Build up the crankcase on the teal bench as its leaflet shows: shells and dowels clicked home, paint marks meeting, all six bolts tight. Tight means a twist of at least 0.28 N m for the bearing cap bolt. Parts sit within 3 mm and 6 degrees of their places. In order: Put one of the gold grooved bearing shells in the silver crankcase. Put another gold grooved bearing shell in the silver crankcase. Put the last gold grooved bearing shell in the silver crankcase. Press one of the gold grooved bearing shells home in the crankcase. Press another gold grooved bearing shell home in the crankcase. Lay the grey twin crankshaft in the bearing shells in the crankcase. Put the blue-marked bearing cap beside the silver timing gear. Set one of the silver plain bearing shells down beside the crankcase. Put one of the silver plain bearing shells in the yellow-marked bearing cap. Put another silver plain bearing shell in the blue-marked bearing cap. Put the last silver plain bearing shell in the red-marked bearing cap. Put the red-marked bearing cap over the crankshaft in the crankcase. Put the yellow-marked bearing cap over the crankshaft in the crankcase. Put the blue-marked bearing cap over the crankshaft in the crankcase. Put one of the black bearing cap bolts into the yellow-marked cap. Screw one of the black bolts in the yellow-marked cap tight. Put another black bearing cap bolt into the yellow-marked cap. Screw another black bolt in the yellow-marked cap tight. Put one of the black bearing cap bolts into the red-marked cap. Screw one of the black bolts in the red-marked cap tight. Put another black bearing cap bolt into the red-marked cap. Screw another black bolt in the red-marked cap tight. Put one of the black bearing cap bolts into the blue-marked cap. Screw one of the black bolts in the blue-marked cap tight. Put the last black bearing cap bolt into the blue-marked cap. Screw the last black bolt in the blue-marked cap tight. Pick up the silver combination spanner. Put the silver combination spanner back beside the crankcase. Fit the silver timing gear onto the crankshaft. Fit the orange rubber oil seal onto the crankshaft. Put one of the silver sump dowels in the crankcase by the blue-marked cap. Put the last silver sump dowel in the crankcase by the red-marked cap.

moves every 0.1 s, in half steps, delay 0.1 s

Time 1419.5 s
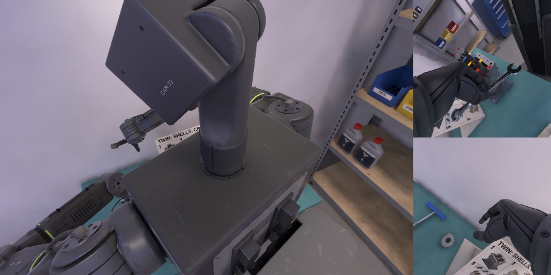C546 R414673406500600501459499591010t512523605i513556605m506537562r492534555l482533550e493601400 L444682341502600501402502481008t513473604i517452606m503453605r489456602l477457592e389622275

hold
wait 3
R504498500 L504500500
L504500502
hold
R504498500
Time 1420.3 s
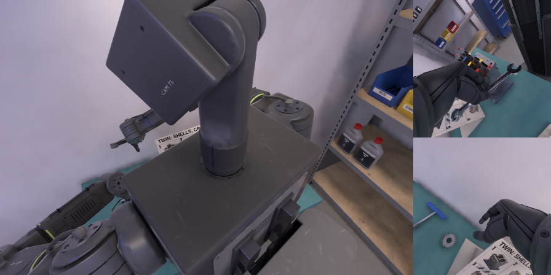C546 R413673406500600500459500591010t512523605i513556605m506537562r492534555l482533550e493601399 L445682341502600501402502481008t513473604i517452606m503453605r489456602l477457592e389622275

Li500510496
hold
hold
hold
hold
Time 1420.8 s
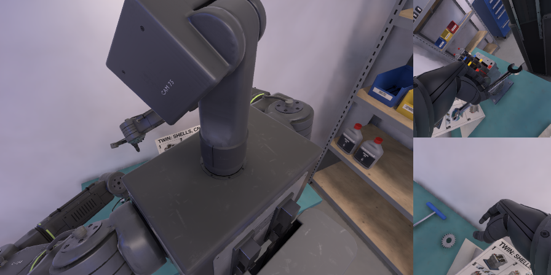C546 R413673406500600500459500591010t512523605i513556605m506537562r492534555l482533550e493601399 L445682341502600501402502481008t513473604i519452606m503453605r489456602l477457592e389622275

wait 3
Ri500501501
Rt500494501i500506502m499501504r500499503
Rt500483502i501516502m498506524r500498516l501498509
Rt500475501i503525500m497528540r498517539l500505529
Rt501475498i503521499m498548536r497545543l496530540
Rt501482496i504514497m499546518r497555528l492553526
Rt500490497i503508497m501527503r500540507l493547507
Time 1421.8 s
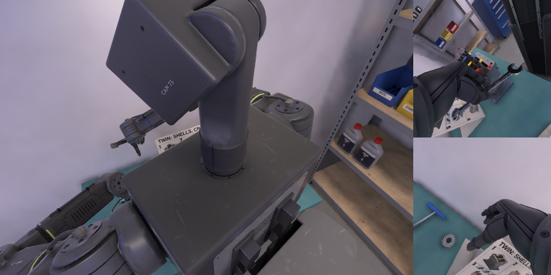C546 R413673406500600500459500591068t513497605i516582606m502572605r489560601l481548588e493601399 L445682341502600501402502481008t513473604i519452606m503453605r489456602l477457592e389622275

Rm501510499r501516499l498525496 Lt501484494m500502499
Rr501507499l501508497
Rl501505497
Rm500501500l500503498
hold
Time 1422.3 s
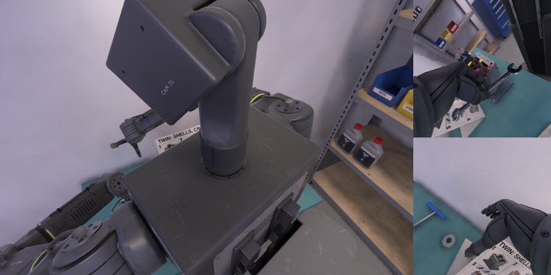C546 R413673406500600500459500591080t512490603i518585606m503589605r490590603l477585587e493601399 L445682341502600501402502481008t513473604i519452606m503453605r489456602l477457592e389622275

hold
L504500500
R504508500e494504498 L504508500e498506504
R504522500i500504499e494518498 L502522500e498520504
R502538500e496536498 L502538500e498538504
R502552498e496554496 L502552500e500552502
R502562498e496564494 L502562498e502560502
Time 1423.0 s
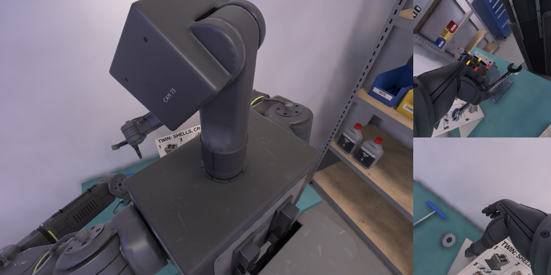C546 R414676406500600500459500591080t512490603i518588605m503590605r490591602l477585587e493604399 L445686342502600501402502481008t513473604i519452606m503453605r489456602l477457592e389625275

R502564498e496564494 L502564498e504560502
R502558500e498558496 L502556498e502556502
R504552500e498556498 L504552500e500554502
R504552498e498556498 L504552500e500554504
R504552498e498556498 L502554500e500554502
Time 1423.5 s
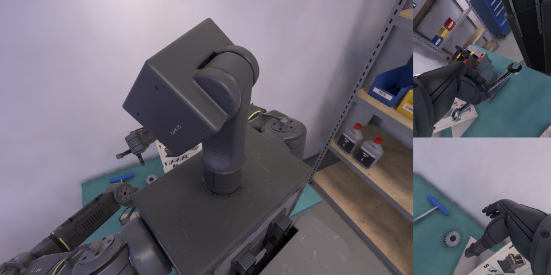C546 R413689406500600500459500591080t512490603i518589604m503590605r490591602l477586587e493616399 L445698341502600501402502481008t513473604i519452606m503453605r489456602l477457592e389637275

R502552500e498554498 L502552500e500554502
R502550500e498554498 L502550498e500554502
R502550500e498554498 L502550498e500554502
R502550498e498556498 L502550500e500554502
R502546498e498552500 L502546500e498552502
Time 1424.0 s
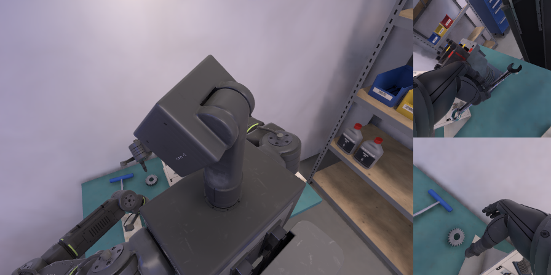C546 R413700406500600500459500591080t512490603i518589604m503590605r490591602l477586587e493627399 L445709341502600501402502481008t513473604i519452606m503453605r489456602l477457592e389648275

R504534500e500542502 L502534500e496544502
R504518500
Lt500484495i498511496
hold
L504500498
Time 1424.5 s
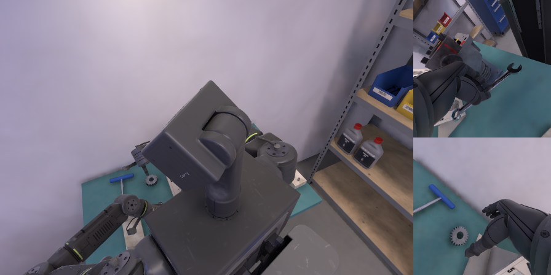C546 R413707406500600500459500591080t512490603i518589604m503590605r490591602l477586587e493634400 L445716342502600501402502481008t513473604i518452606m503453605r489456602l477457592e389655275

hold
hold
hold
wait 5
L502514500500502500500
L502532502
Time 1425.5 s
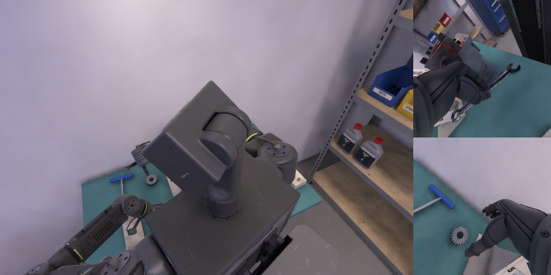C546 R414707406500600500459500591080t512490603i518589604m503590605r490591602l476587586e493634399 L445716341502600501402502481008t513473604i517452606m503453605r489456602l477457592e389655275

L500556502500504500500
L500572500500504500500
L500576500500504500500
L500570498
L500554500500502500500
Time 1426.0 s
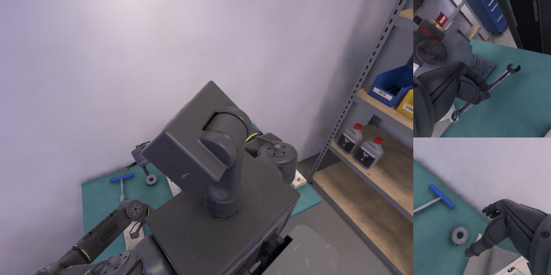C546 R414707406500600500459500591080t512490603i518589604m503590605r490591602l476587586e493634399 L444729342502600500401503484008t513473604i517452606m503453605r489456602l477457592e392660277

L500538500
L502522500
hold
hold
Lt499484494
